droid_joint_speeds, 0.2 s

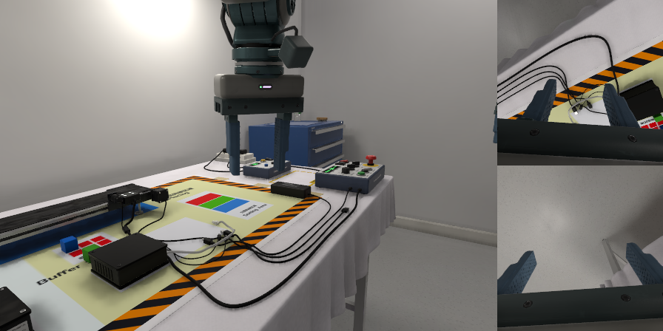R joints 25 0 89 0 -114 0, 600 -239 189, 0 0 -100, 0 100 0, 110. L joints -23 69 118 57 -74 37, 380 486 209, 11 2 -99, -16 99 0, 56. Torso joints 886. Camera -12 560 289, 97 -15 -20, -16 -99 -3

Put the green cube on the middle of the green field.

[0.00, 0.00, 0.00, 0.00, 0.00, 0.00, 0.00, 0.12, 0.18, -0.41, 0.06, 0.37, 0.20, 0.49, 0.000]
